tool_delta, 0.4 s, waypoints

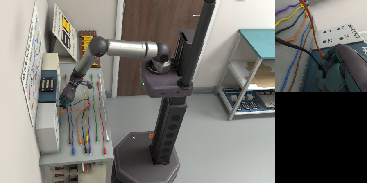R -312 1240 1138, -55 77 -32, 19 -26 -95, 5, tips 18 32 107, 19 58 107, 7 45 63, -10 43 56, -22 42 51. Base. Camera 1295, 7 68 73, 99 -11 0

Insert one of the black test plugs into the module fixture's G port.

R507501492501470501502t500499500i499503500m500498507r500499503l500499503 B500500500
